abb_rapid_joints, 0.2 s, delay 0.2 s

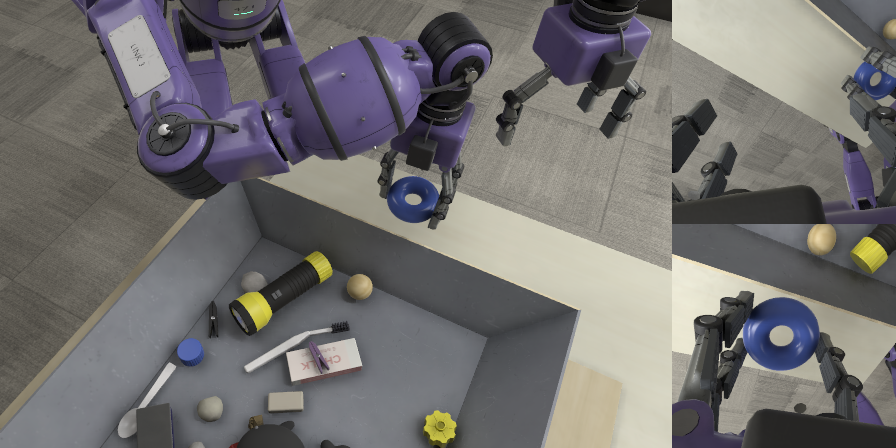R joints 119 23 -57 90 77 -113 128, 548 163 154, -1 -7 -100, -63 -77 6, 73. L joints 96 88 -24 103 97 -115 42, 592 326 279, 0 0 -100, 0 -100 0, 128. Torso joints 158. Camera 1014 -107 756, -59 19 -79, 30 96 1
T_ROB_R: MoveAbsJ [119.1,22.5,-56.6,90.4,77.1,-112.8,128.5], vmax, fine, tool0;
T_ROB_R: g_MoveTo 73.0;
T_ROB_L: MoveAbsJ [95.6,87.9,-24.1,103.3,96.9,-115.3,41.8], vmax, fine, tool0;
T_ROB_L: g_MoveTo 128.0;
Set_torso [158.4];

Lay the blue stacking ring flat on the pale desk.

T_ROB_R: MoveAbsJ [118.5,14.5,-62.8,91.8,74.4,-109.2,143.7], vmax, fine, tool0;
T_ROB_R: g_MoveTo 61.9;
T_ROB_L: MoveAbsJ [95.4,87.9,-24.2,103.3,96.8,-115.1,41.7], vmax, fine, tool0;
Set_torso [159.4];
